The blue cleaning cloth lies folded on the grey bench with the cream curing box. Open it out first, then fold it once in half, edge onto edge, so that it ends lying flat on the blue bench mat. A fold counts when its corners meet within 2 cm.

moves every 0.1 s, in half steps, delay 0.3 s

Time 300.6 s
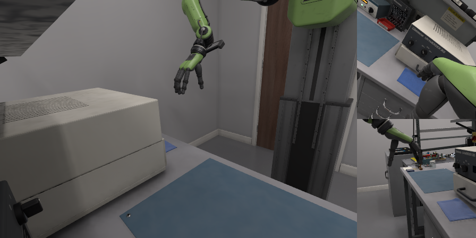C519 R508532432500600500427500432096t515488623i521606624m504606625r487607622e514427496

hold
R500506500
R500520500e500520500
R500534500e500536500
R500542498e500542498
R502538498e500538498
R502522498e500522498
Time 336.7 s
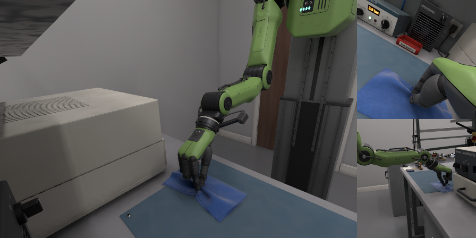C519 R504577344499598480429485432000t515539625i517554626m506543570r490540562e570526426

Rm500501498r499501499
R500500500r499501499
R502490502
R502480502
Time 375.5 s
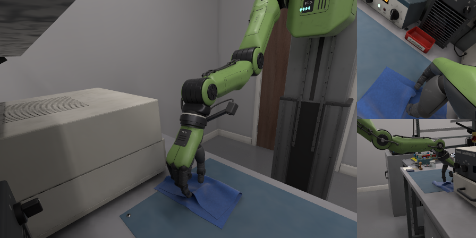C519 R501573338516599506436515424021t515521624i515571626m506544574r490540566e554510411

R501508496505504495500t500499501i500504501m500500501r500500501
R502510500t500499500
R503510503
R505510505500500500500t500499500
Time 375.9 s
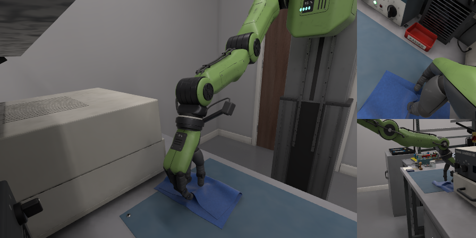C519 R501574336524597510434523428014t515526624i516566625m506543573r490540565e548499405

R508508508
R508504510
R511502512
R511500512500500500500
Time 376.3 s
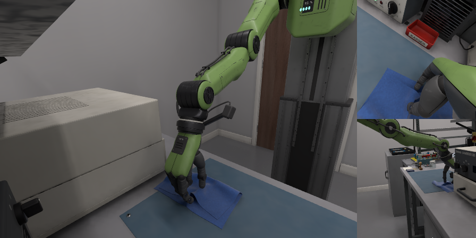C519 R502576336524596510435524428018t515524624i516570626m506544574r490540566e547497404

R510500510
R507500505500500500500
hold
hold
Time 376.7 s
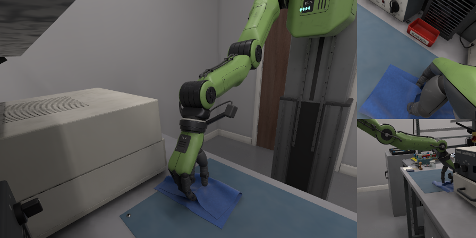C519 R504576339524596510435524428018t515524624i516570626m506544574r490540566e550504407

hold
Rt500505500i500494500
R498500498498500500500
Rt500505500i500494500
R498502498498500500500t500504500i500494500
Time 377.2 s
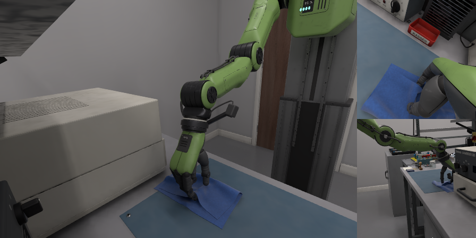C519 R505576339525596510435524428018t515524624i516570626m506544574r490540566e551506408

R500502498498500500500t500504500i500494500
R500502498498500502500t500504500i501494500
Rt500504500i501494500
R500502498498500500500t500504500i501494500
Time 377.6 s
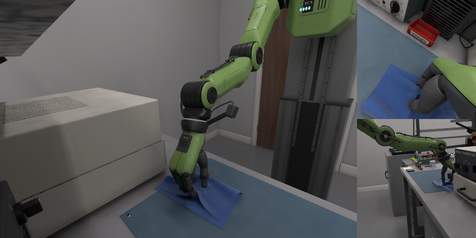C519 R504576339524597509435523428008t515530624i516562626m506544574r490540566e551506408

R500502498498502500500t499504500i500493499
Rt500505500i501493499
R498500498498500502500t500505500i501494499
R498500498t500505500
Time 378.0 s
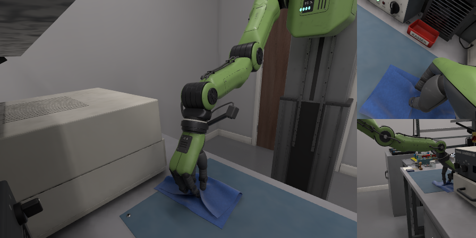C519 R504577338523597508434522428000t515535624i517555626m506544574r490540566e552506409

R498502498498500502500t500507500
Rt500508499
R500500500498500500500t500506498i500497499
Rt501510496i501491497m500500498r500500498
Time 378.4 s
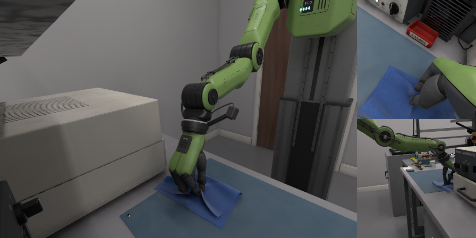C519 R504577338522597507434520428000t515537625i517552626m506544574r490540566e552506409

Rt501511496i501490497m500500497r500500497
R500500498500500500500m500500497
Rm500500497r500500497
Rm500500497r500500497
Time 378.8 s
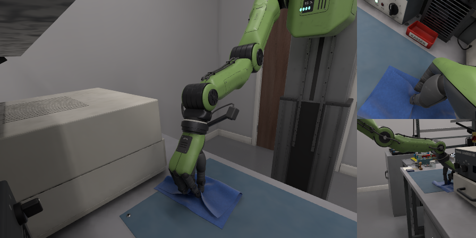C519 R503577338522597506434519428000t514538625i516552626m506544573r490541565e552507409

Rm500500497
R502496502498500500500m500500497r500501497
R508486507496500501500m500500497
R511476512495500503500m500500497r500501498
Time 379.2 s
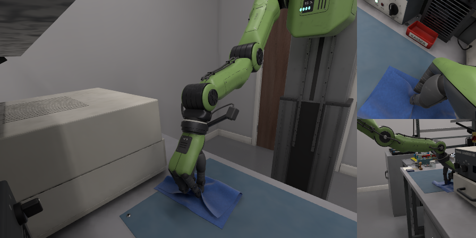C519 R503577337522597506434519428000t514538625i517551626m506544569r490541561e552506409

R513470513493500504500m500501498r500501498
R511474512495502503500
hold
R502496500500500500500
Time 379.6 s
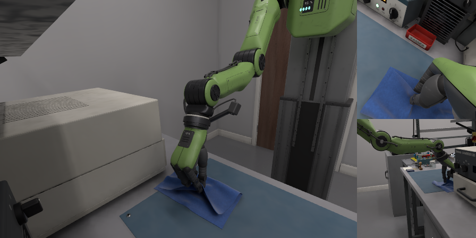C519 R504574338520598504433517427000t514538625i517551626m506544566r490542559e555511411

hold
hold
hold
R511490514493502506500
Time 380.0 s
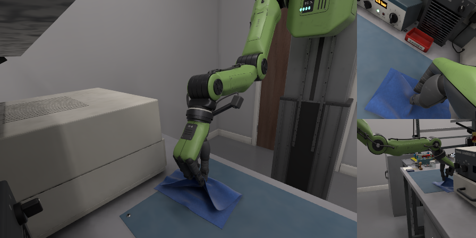C519 R506571340519598501433514427000t514538625i517551626m506545565r490542557e559515414

R521480530486502511500
R529476541484502512500
R529476541486502511500
R530484543488502511500
R528490543492502508500
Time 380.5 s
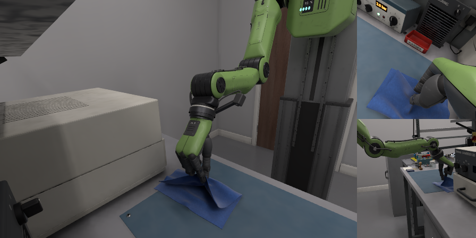C519 R508569342516599497432508427000t514538625i517551626m506545565r490542557e563519418

R528494543493502508500
R526494541495502505500
R518496527
R507498511500500502500
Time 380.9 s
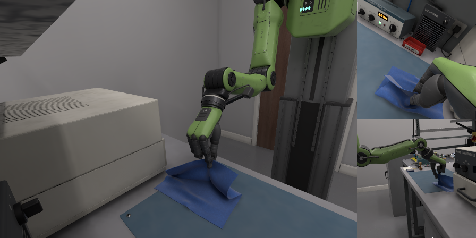C519 R513565351508599488430497428000t514538625i517551626m506545565r490542557e575528428

hold
hold
hold
hold
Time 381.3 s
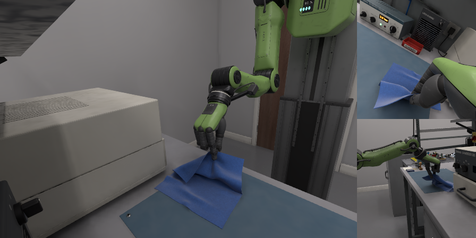C519 R517564356505599485430493429000t514538625i517551626m506545565r490542557e580531433

R500500500500500500500
hold
hold
hold
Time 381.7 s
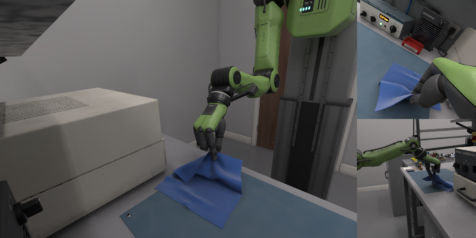C519 R516565356505599486430493429000t514538625i517551626m506545565r490542557e580531433

hold
hold
hold
hold
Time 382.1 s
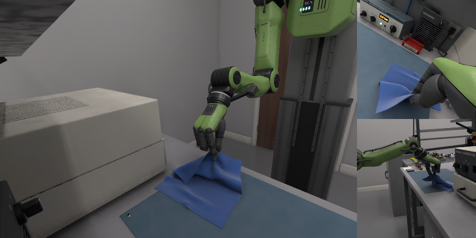C519 R516565356505599486430493429000t514538625i517551626m506545565r490542557e580531433

hold
hold
R505500505494510493500
R510500510491520486500
R511500514488526484500
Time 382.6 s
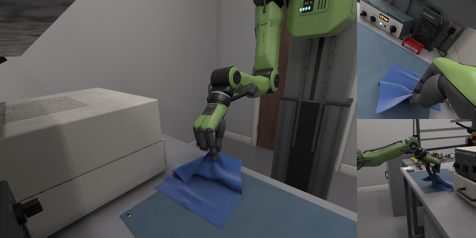C519 R516565356505599486430493429000t514538625i517551626m506545565r490542557e580531433

R511500514486526485500
R511502514484526485500
R511502514485524487500
R513502513485524487500
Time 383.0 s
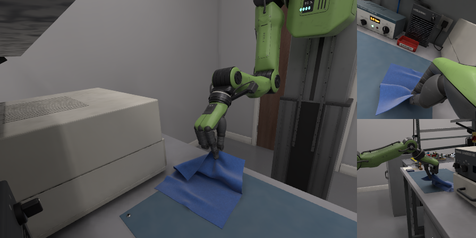C519 R518564358511597478421495439000t514538625i517551626m506545565r490542557e582531435

R514502515485524487500
R518506516483524487500
R518508518483524487500
R523516521485520489500
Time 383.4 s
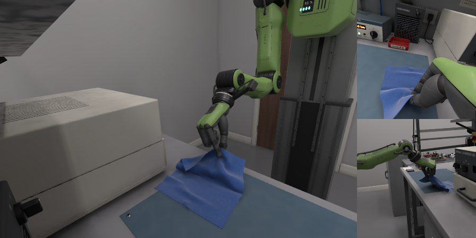C519 R521565360515593465411498455000t514538625i517551626m506545565r490542557e586533439

R528522525490514492500
R528528523493510495500
R523528520495506497500
R518530516496504501500
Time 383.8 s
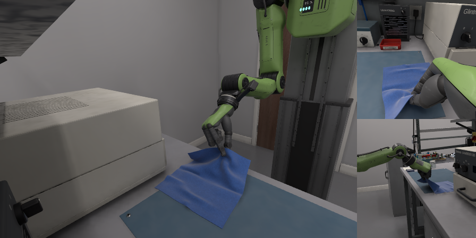C519 R525567364517587453405501469000t514538625i517551626m506545565r490542557e592534445

R515528511
R510518506
hold
hold
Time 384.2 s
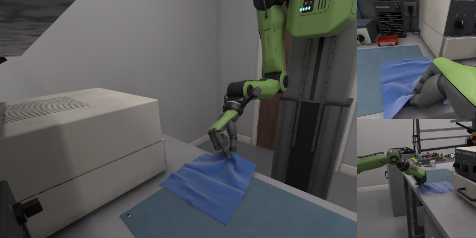C519 R530573368515585450404501473000t514538625i517551626m506545565r490542557e599535450

hold
R500502500511490502500
R500502500519480504500
R500502498524474505500
R500504498524474505500
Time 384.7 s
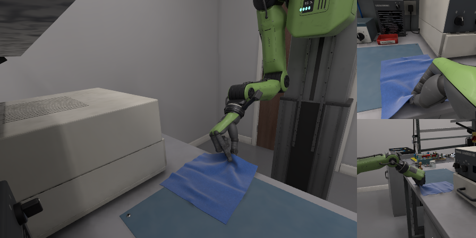C519 R530574368515585450404501473000t514538625i517551626m506545565r490542557e600535451

R502504500524474505500
R502502500522472505500
R504504499521472503500
R502504498521472502500
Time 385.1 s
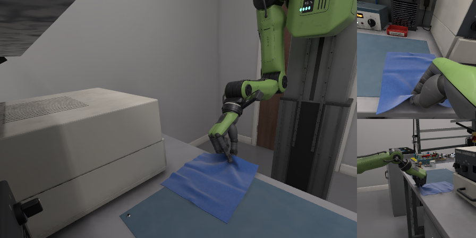C519 R531575369519593468410504456000t514538625i517551626m506545565r490542557e596534448

R502506498523470501500
R502506498522470499500
R504506499520470500500
R504506499518472498500
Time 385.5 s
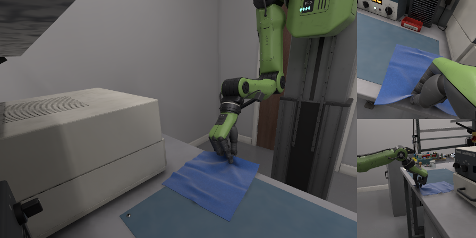C519 R531576369522597486420509440000t514538625i517551626m506545565r490542557e592534444

R502504500512482499500
hold
hold
R500498500500500500500
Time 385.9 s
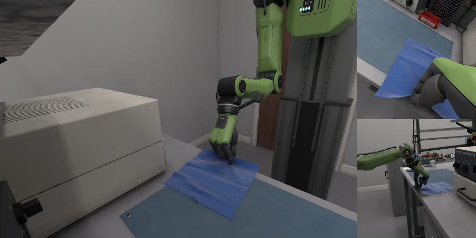C519 R532578370523597504434519427000t514538625i517551626m506545565r490542557e587533439

hold
R494488491505496495500
R488478482510494492500
R477474472510492492500
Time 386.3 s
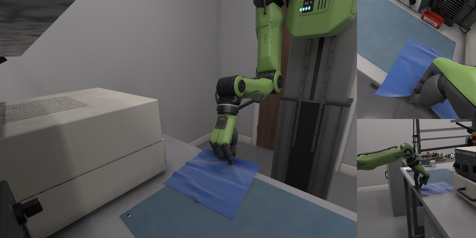C519 R532578370523597505435520427000t514538625i517551626m506545565r490542557e586533438

R474478467509492494500
R471482463507490496500
R472486459504488499500
R472492459497492505500
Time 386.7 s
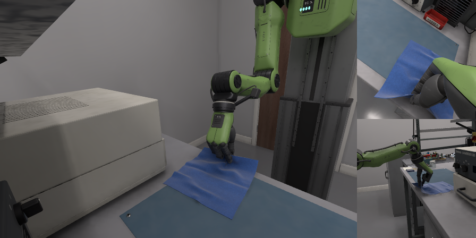C519 R530574367527596511439526426000t514538625i517551626m506545565r490542557e580530433

R471494459490496510500
R471496461487500513500
R472496465487502513500
R483498477492502508500
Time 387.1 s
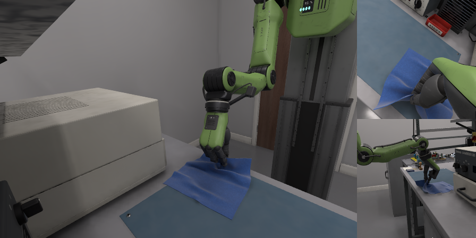C519 R523571358525596515444527422000t514538625i517551626m506545565r490542557e572526425

hold
hold
hold
hold
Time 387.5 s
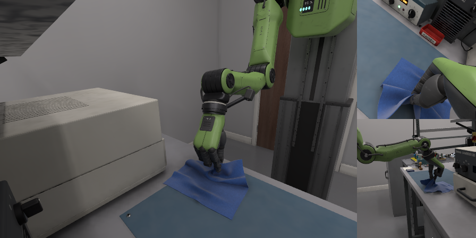C519 R518571352519598508442518421000t514538625i517551626m506545565r490542557e570524422

hold
hold
R498496498
R494482491
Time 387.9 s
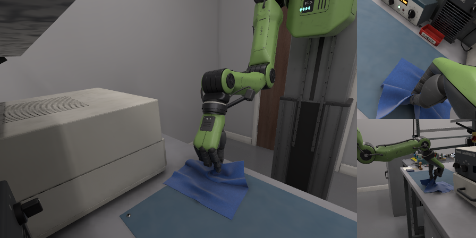C519 R518571352519598508442518421000t514538625i517551626m506545565r490542557e570524423

R486466483500498500500
R480462474502494500500
R476470466508488500500
R473480461512480499500
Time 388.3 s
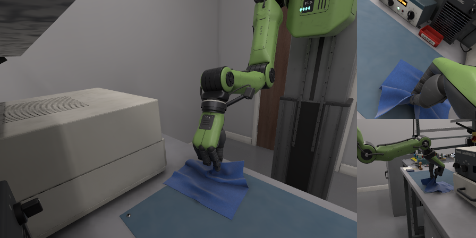C519 R517569351519598508442518421000t514538625i517551626m506545565r490542557e570524422

R473488463513478501500
R482494475509486502500
hold
hold
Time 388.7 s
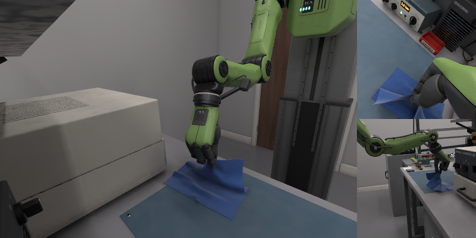C519 R512563344518597516450523416000t514538625i517551626m506545565r490542557e562517415

R502498502
R500500500500500500500
R500500500
hold
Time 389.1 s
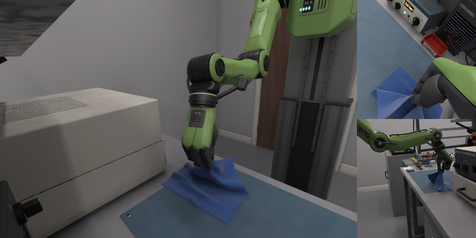C519 R511563343516597519453524415000t514538625i517551626m506545565r490542557e558512411

hold
hold
R500502500497512497500
R498504498496526493500
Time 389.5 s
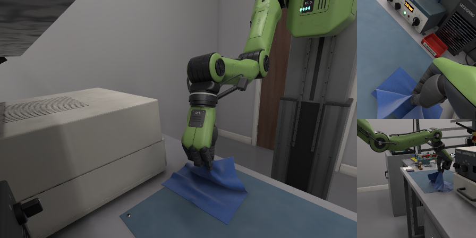C519 R511563342516597519453524415000t514538625i517551626m506545565r490542557e559512411

R496504501493532489500
R496502501493532489500
R498504500492532490500
R498504500492532492500
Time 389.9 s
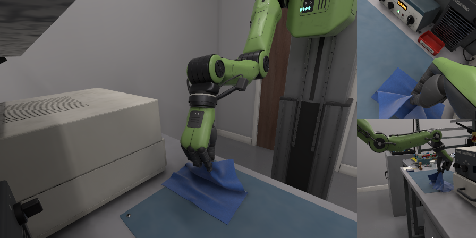C519 R511563342522596515445525420000t514538625i517551626m506545565r490542557e559513411

R498504502492532492500
R498504502490532492500
R498504500490532492500
R498504502488532492500
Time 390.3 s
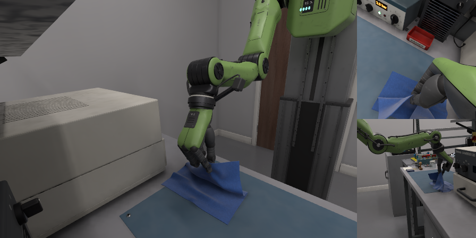C519 R511564342530595504430525433000t514538625i517551626m506545565r490542557e559514413

R498504502488532492500
R500504502486532493500
R500504502486530493500
R500504502484530493500
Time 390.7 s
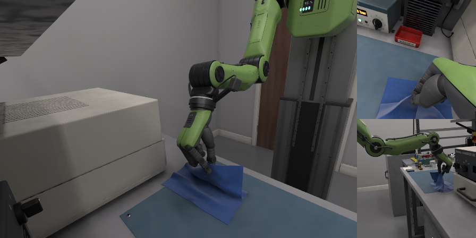C519 R510564342535593489418525449000t514538625i517551626m506545565r490542557e561517416

R498506502484530493500
R498506502485526495500
R500502502489516498500
hold
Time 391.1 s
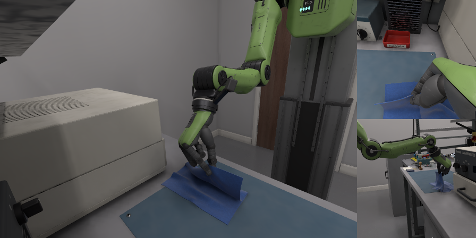C519 R510565341536589471410525465000t514538625i517551626m506545565r490542557e564520419

hold
R500500500500500500500
hold
hold
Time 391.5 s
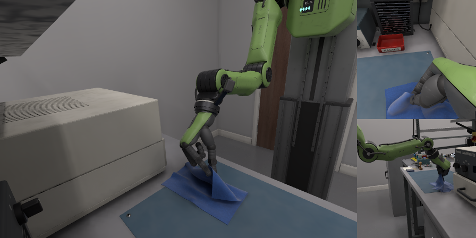C519 R510566342534586463407525472000t514538625i517551626m506545565r490542557e567523422

R500500500
hold
hold
hold
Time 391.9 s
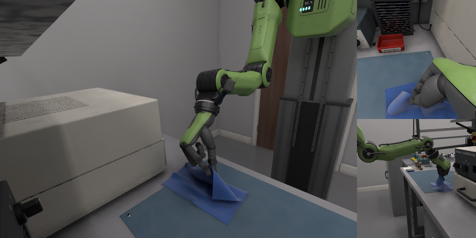C519 R510566342534586462407525473000t514538625i517551626m506545565r490542557e567523422

hold
hold
hold
R500500498508490500500
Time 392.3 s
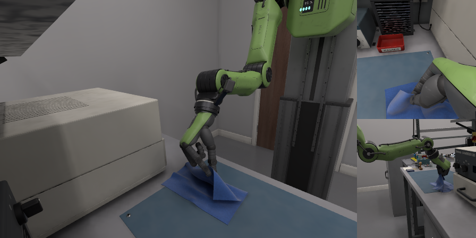C519 R510566341534586463407525472000t514538625i517551626m506545565r490542557e567523422

R497500497515478503500
R497498495518470506500
R499500494518468506500
R499500494518468506500
R499498496516468507500
